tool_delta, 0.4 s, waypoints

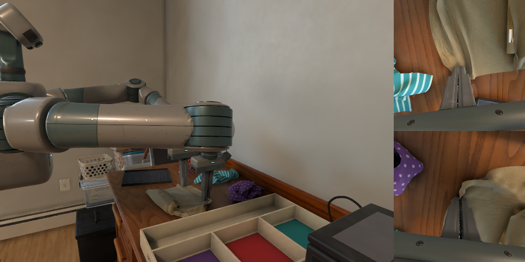R 41 408 814, -5 100 7, -85 0 -52, 3. L -48 408 937, 4 100 -5, -85 0 -53, 0. Base. Camera 423, 0 18 98, 100 -2 0

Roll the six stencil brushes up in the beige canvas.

R501501490501500499502 L501500490499501501505
